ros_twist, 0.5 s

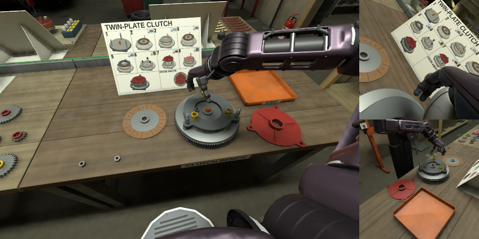R 482 -159 1007, 1 0 -100, 94 35 1, 69, tips 6 -20 98, 18 62 105, 3 62 105, -8 34 55, -18 33 50. Base. Head -13 52. Camera 124 -20 1342, 60 -14 -79, -23 -97 0

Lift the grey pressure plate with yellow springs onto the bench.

twist: {linear: {x: 0.002, y: -0.018, z: 0.002}, angular: {x: 0.01, y: 0.01, z: -0.67}}
gripper: {position: 0.069}
thumb: {thumb_x: 0.000, thumb_y: 0.000, thumb_z: 0.000}
index: {index_x: 0.000, index_y: 0.000, index_z: 0.000}
middle: {middle_x: 0.000, middle_y: 0.000, middle_z: 0.000}
ring: {ring_x: 0.000, ring_y: 0.000, ring_z: 0.000}
little: {little_x: 0.000, little_y: 0.000, little_z: 0.000}
cmd_vel: {linear: {x: 0.000, y: 0.000}, angular: {z: 0.000}}
head: {pan: 0.00, tilt: 0.00}
